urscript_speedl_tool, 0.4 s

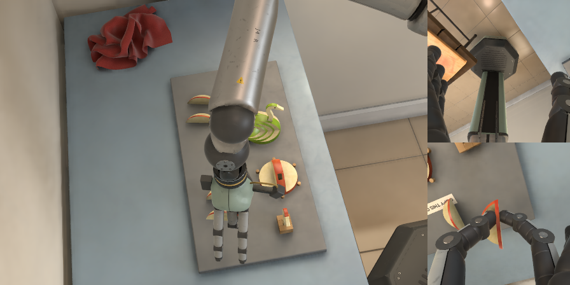R -43 1151 576, 2 100 -4, -15 -4 -99, 0, tips 0 -10 145, 23 90 138, 0 7 147, -23 90 138. L 308 937 270, 0 100 0, -82 0 57, 126, tips 0 76 145, 23 -74 147, 0 -74 147, -23 -74 147. Base. Camera 1270, -6 84 54, 100 8 0

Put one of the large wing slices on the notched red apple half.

speedl(in_tool([0.018, -0.068, -0.022, 0.01, 0.07, -0.70]), a=5) # right
rq_move(255) # right
set_thumb([0.000, 0.000, 0.000]) # right
set_index([0.000, 0.004, 0.000]) # right
set_middle([0.000, 0.000, 0.000]) # right
set_ring([0.000, 0.004, 0.000]) # right
speedl(in_tool([-0.001, 0.001, 0.000, 0.00, 0.00, 0.00]), a=5) # left
rq_move(0) # left
set_thumb([0.000, 0.000, 0.000]) # left
set_index([0.000, 0.000, 0.000]) # left
set_middle([0.000, 0.000, 0.000]) # left
set_ring([0.000, 0.000, 0.000]) # left
set_base([0.000, 0.000, 0.000])
